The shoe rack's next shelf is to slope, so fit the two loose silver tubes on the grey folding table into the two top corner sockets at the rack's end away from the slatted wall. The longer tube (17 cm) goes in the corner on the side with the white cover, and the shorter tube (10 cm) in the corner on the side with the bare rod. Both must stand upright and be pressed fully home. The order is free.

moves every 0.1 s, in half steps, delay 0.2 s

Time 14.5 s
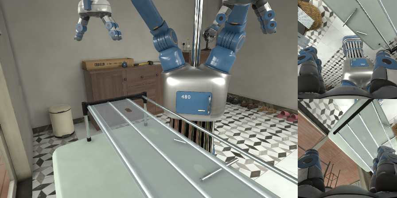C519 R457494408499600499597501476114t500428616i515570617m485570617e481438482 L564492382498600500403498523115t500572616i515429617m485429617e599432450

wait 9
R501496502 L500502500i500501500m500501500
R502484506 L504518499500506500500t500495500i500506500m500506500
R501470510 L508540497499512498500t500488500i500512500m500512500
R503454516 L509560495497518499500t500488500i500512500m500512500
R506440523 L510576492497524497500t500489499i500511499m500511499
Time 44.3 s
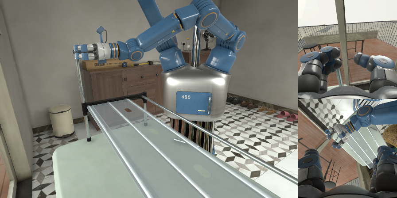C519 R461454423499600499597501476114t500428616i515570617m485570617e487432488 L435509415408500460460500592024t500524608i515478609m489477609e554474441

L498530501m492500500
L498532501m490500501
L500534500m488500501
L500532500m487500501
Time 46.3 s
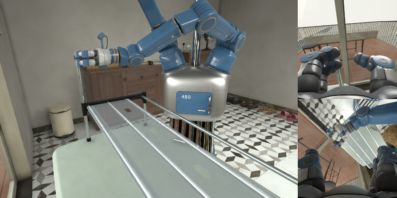C519 R461454423499600499597501476114t500428616i515570617m485570617e487432488 L435514415408499461461501592024t500524608i515478609m486478609e553478441

L498512501t500501500i500499500m484499498
L499494498
L504482501m486498498
L515478506m489498499
L536480513501502496500m495498500
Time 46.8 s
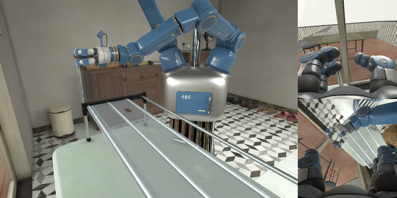C519 R461454423499600499597501476114t500428616i515570617m485570617e487432488 L435511415408500461461501592025t500524608i515477609m478477609e553477441

L561484524498504488500m500499501
L583492527497506486500m510500501e558426491
L596502523497506486500m512501501
L590510512498508482500m511501501
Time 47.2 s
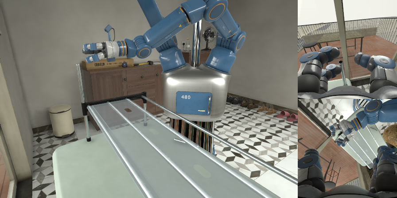C519 R460454423499600499597501476114t500428616i515570617m485570617e487432488 L445508419407505463463503593026t500525608i515477609m472476608e560468439

L571514504496510474500m506500500
L558514497494512468500m503500500
L561516494495514466500
L568518490495514466500
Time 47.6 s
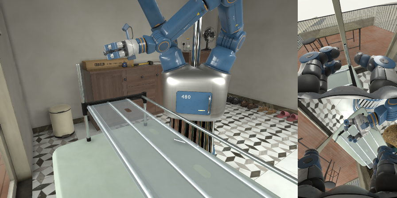C519 R461454423499600499597501476114t500428616i515570617m485570617e487431489 L463510421407519469470511595026t500525608i515477609m484476609e573454438

L575524485495514466500
L580526486495514466500
L580528488493514466500
L578528489493514466500
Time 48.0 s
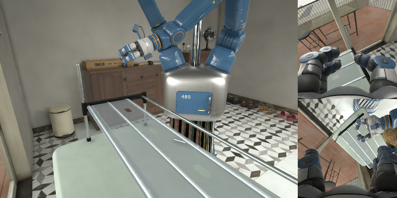C519 R460454423499600499597501476114t500428616i515570617m485570617e487431489 L478515419412542477485521597026t500525608i515477609m485476609e585445440

L575526490495514466500
L574526488495514466500
L575528485495512466500
L577528485495512466500
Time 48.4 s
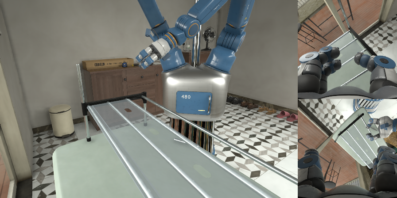C519 R460454423499600499597501476114t500428616i515570617m485570617e487431489 L496521417423562484502527596026t500525608i515477609m485476609e595440442

L580528488493514466500
L581528490493514466500
L580530488495514466500
L572530489495514466500
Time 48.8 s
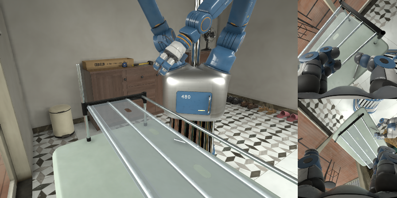C519 R460454423499600499597501476114t500428616i515570617m485570617e487431489 L513527414440579487519529594026t500525608i515477609m485476609e601436445

L560530491495512466500
L550536492494512468500
L546546491494512470500
L543562490496510474500
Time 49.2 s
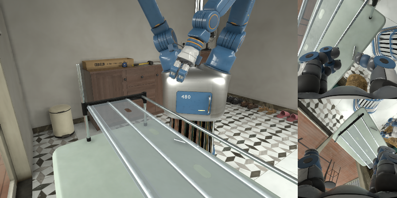C519 R461454423499600499597501476114t500428616i515570617m485570617e487431489 L528534412460591489535526590026t500525608i515477609m485476609e601434448

L536580488496506480500
L526596489497506484500
L512606492497506484500
L501606491497506486500
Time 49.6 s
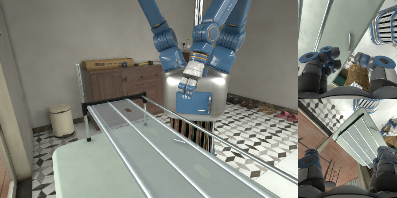C519 R461454423499600499597501476114t500428616i515570617m485570617e487431489 L537550409476596489545521587026t500525608i515477609m485476609e594437445

L496600489497504486500
L490590489497504491500
L483574487
L482558489
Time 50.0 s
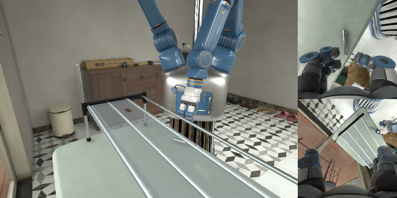C519 R460454423499600499597501476114t500428616i515570617m485570617e487431489 L537573407486598488551517584026t500525608i515477609m485476609e578451439

L485544492
L491528497
L496512499
hold
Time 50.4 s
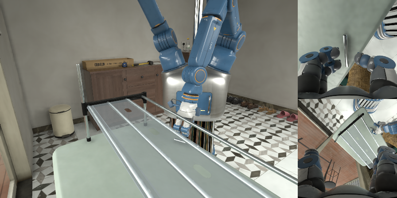C519 R460454423499600499597501476114t500428616i515570617m485570617e487431489 L534585404487598488552517584026t500525608i515477609m485476609e569462435

hold
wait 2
L499504498503500495500t500499500i500501500m500501500
L499514496504500492500t500498499i500502499m500502499e503520489
L496528493505500490500t500499500i500501500m500501500
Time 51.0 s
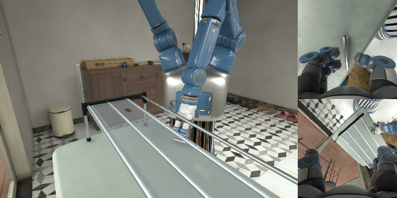C519 R460454423499600499597501476114t500428616i515570617m485570617e487431489 L533586404487598487552518584026t500525608i515477609m485476609e568464435

L494538494505500490500
L494532496504500494500
L499520498
L502514499
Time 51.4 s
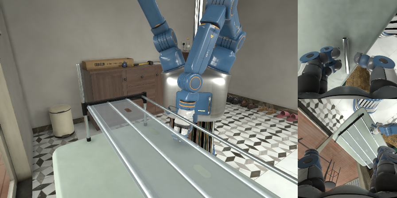C519 R460454423499600499597501476114t500428616i515570617m485570617e487432489 L532592403494599491553511584024t500524607i515478609m485477609e567471432

L502516499t500501501
Lt500498502i500505500m500505500
hold
L501512496498500501500i500505500
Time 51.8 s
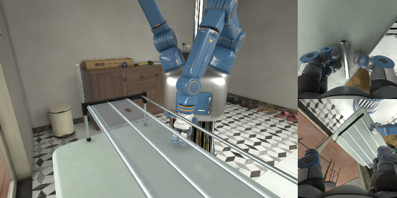C519 R461454424499600499597501476114t500428616i515570617m485570617e487431489 L532594403495600492553509584022t500522605i515478609m485477609e567474431

Lt500499503i500505500m500505500
Lt500499504i500505500m500505500
Li500506500m500505500
Lt500499504i500506502m500506501
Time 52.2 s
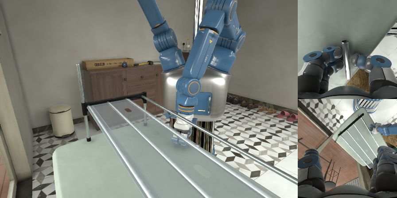C519 R461454423499600499597501476114t500428616i515570617m485570617e487432489 L532595403495600492553509584012t500517604i515482610m485482609e567474431

L500510500t500502502i500502498m500502498
Lt500497498i500506495m500506495
Lt500493493i500509491m500509491
Lt500492493i500510491m500511491
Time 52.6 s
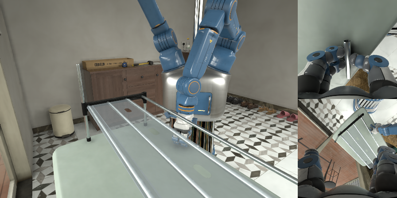C519 R461454423499600499597501476114t500428616i515570617m485570617e487432489 L532594403494599492553510584006t500515606i515486611m485485611e567473431

Lt500492495i500511493
L503504501m500510494
L503498501t500493497i500509494m500509494
L503490501t500495498i500508495m500507496
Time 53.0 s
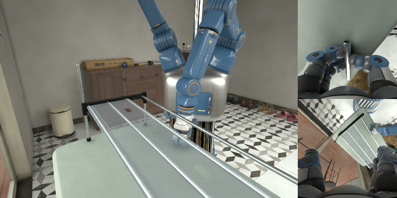C519 R460454423499600499597501476114t500428616i515570617m485570617e487432489 L532595402494599492553510584004t500514603i515487608m485486608e567474431

L505484503
L506482504
L510478505t500493496i500508494m500508495
L510482505
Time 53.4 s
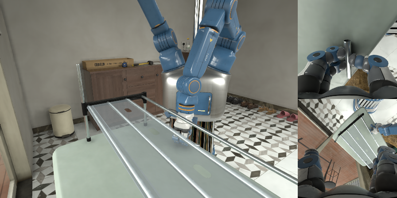C519 R460454423499600499597501476114t500428616i515570617m485570617e487432489 L533593403495600492553510584003t500513604i515488609m485487609e567472432

Lt500492494i500509493m500508494
L501498502
Lt500491493i500511493m500510493
hold
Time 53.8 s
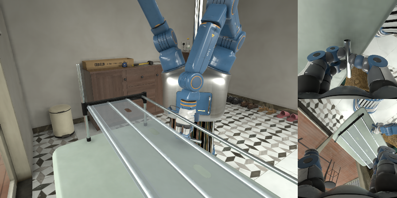C519 R460454423499600499597501476114t500428616i515570617m485570617e487432489 L534590403495599492553510584003t500513605i515488609m485488609e568469432

L503490503501500502500
L509474503503498508500t500490492i500512492m500510492
L515454508504496513500
L517432513508496516500
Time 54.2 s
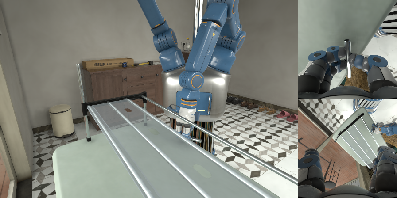C519 R460454423499600499597501476114t500428616i515570617m485570617e487432489 L535588404493599492553510584002t500513606i515489610m485488609e569468432

L513422519509496520500
L503424522510496524500t500489490m500510492
L497432522511494528500
L494442519513494534500
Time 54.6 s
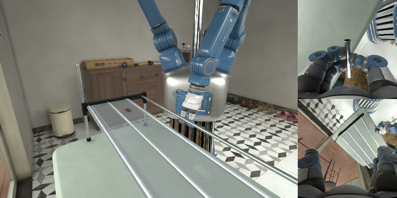C519 R460454423499600499597501476114t500428616i515570617m485570617e487432488 L538574407480598497548513587002t500513606i515489610m485488609e583457432

L491446518516494535500
L492444520516494535500
L490440520514494535500
L487438519514492535500
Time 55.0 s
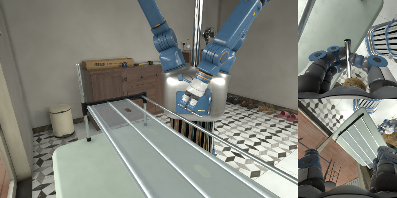C519 R461454423499600499597501476114t500428616i515570617m485570617e487432489 L536561411457590505540515590002t500513606i515489610m485488609e605453429

L487438517514492535500
L487436519515494537500
L486438521515494537500
L484442520515492537500
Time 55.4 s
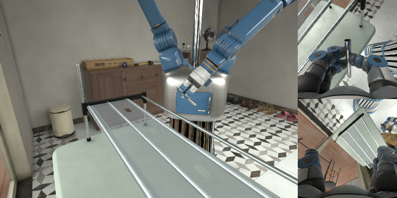C519 R460454423499600499597501476114t500428616i515570617m485570617e487432488 L534547416434575509531516594002t500513606i515489610m485488609e625457429

L479452520515492537500
L475460521515494537500
L466466526515494537500
L455470536514492535500
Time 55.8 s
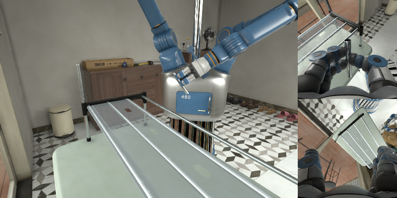C519 R460454423499600499597501476114t500428616i515570617m485570617e487432488 L530535420416553512522513597002t500513606i515489610m485488609e642469428

L441478549514492535500
L428490556514492535500
L423502555514494535500m500509493
L426510550514494535500
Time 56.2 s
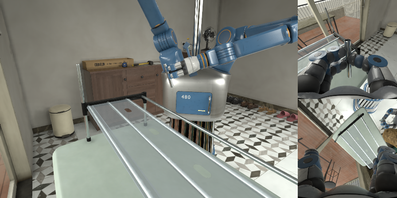C519 R460454423499600499597501476114t500428616i515570617m485570617e487432489 L518530429405528511514508599002t500513606i515489610m485488609e645489424

L432514544512494530500e444642502
L441518537509496520500e442606509
L453520530504498513500e450570508
L465522522502498506500e462544506
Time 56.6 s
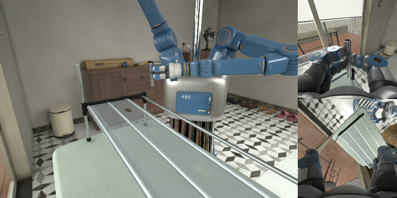C519 R461454423499600499597501476114t500428616i515570617m485570617e487431489 L503532439400504508508501600002t500513606i515489610m485488610e634519421

L481518513
L494508506
hold
hold
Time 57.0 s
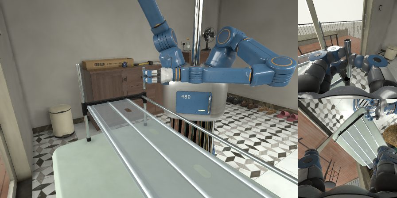C519 R460454423499600499597501476114t500428616i515570617m485570617e487431489 L496536443400500507507500600002t500513606i515489610m485488610e626530422

L499506492
L501512485
L501512491
L499508498
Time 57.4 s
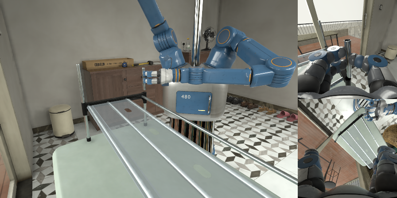C519 R460454423499600499597501476114t500428616i515570617m485570617e487431489 L496537442400500507507500600002t500513606i515489610m485488610e626531422

hold
hold
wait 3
Lt500488489i500512491m500509494
hold
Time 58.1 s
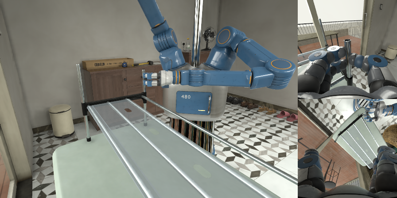C519 R460454423499600499597501476114t500428616i515570617m485570617e487431489 L496539441400500507507500600002t500513606i515489610m485488610e626533423

hold
L501500502
L501502502
L502502499
hold
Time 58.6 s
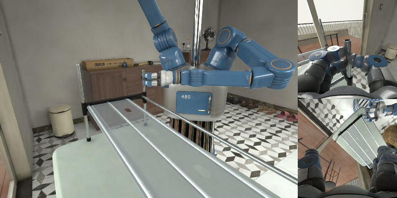C519 R460454423499600499597501476114t500428616i515570617m485570617e487431489 L496539441400500507507500600002t500513606i515489611m485489610e626533423

L500502500
hold
L500500500
hold
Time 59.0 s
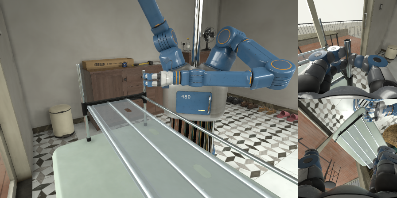C519 R460454423499600499597501476114t500428616i515570617m485570617e487431489 L496539441400500507507500600002t500513606i515489611m485489610e626534424

hold
L500500500
L500502500
hold
L500502500t500488488i500512490m500508494
hold
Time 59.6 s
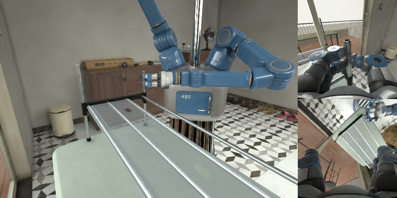C519 R460454423499600499597501476114t500428616i515570617m485570617e487431489 L496540441400500507507500600002t500513606i515489611m485489610e626534424

L500502500
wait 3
Lt500493494i500506495m500504497
L498500501t500501500i500501500m500501500
Li500498499m500499499
Lt500502500i500497499m500498499
Lt500503500i500496499m500496499
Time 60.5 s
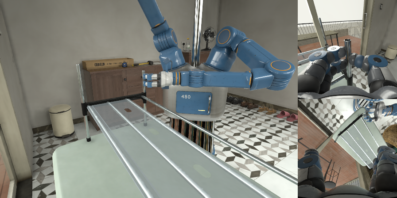C519 R461454423499600499597501476114t500428616i515570617m485570617e487431489 L496540441400500507507500600003t500514606i515489611m485489610e626534424

Lt500504500i500496499m500496500
Lt500508501i500490500m500490500
hold
hold
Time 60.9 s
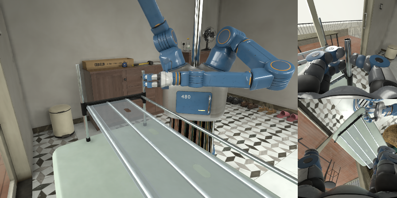C519 R460454423499600499597501476114t500428616i515570617m485570617e487431489 L496540441400500507507500600009t500517606i515486609m485486609e626534424

Lt500503501
Lt500502501
hold
hold
hold
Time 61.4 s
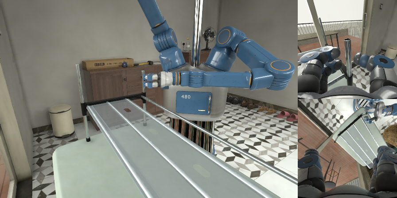C519 R460454423499600499597501476114t500428616i515570617m485570617e487431489 L496540441400500507507500600024t500524608i515477609m485478609e626534424

L501498502
hold
L501488502
L501474502
L501456502
L500438500
L501436502
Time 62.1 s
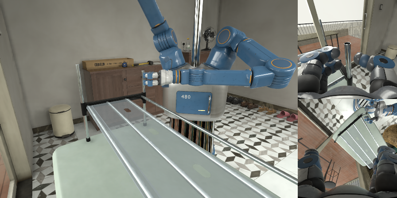C519 R460454423499600499597501476114t500428616i515570617m485570617e487431489 L496537441400500507507500600024t500524608i515477610m485478609e626532422

L501446502
L498464513
L495484535
L494498540
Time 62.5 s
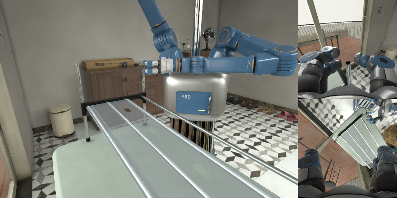C519 R460454423499600499597501476114t500428616i515570617m485570617e487431489 L496524441400500507507500600024t500524608i515477610m485478609e625518418

L497508522
L499512504
L500514500
L500516500
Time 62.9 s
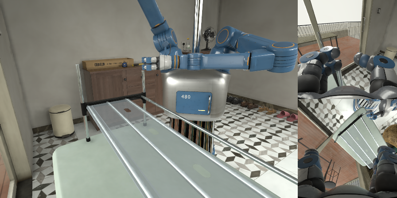C519 R460454423499600499597501476114t500428616i515570617m485570617e487431489 L495523447400500507507500600024t500524608i515477610m485478609e622517417

L499518503
L499522503
L498524501m498500501
L498524501m493500501
